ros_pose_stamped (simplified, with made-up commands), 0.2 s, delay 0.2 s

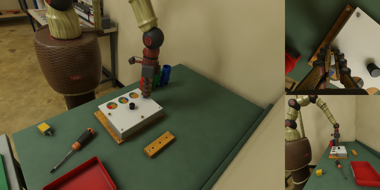R 509 303 84, 0 0 -100, 81 -58 0, 7. Base. Camera 1033 9 581, -68 36 -64, 40 91 9
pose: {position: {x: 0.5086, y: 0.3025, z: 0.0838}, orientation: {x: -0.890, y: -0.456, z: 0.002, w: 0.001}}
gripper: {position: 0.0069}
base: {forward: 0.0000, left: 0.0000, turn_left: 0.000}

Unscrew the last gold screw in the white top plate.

pose: {position: {x: 0.5089, y: 0.3040, z: 0.0840}, orientation: {x: -0.578, y: -0.816, z: 0.003, w: 0.000}}
gripper: {position: 0.0052}
base: {forward: 0.0002, left: -0.0001, turn_left: 0.000}
